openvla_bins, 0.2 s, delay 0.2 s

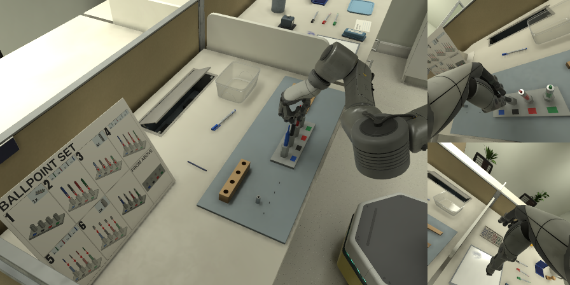R 475 -623 1310, 0 73 69, -89 -32 33, 104, tips 9 -10 133, 25 112 135, 7 113 135, -11 113 131. L 254 -78 1142, 15 72 67, 98 -5 -17, 6, tips 16 -38 134, 26 -58 136, 7 -62 135, -11 -43 71. Base. Camera 865, 1 -73 -69

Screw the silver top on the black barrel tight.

128 128 128 128 128 128 255 128 128 128 128 128 128 128 128 128 128 128 128 128 129 128 127 190 187 0 128 128 128 128 129 128 128 129 128 128 128 126 128 128 128
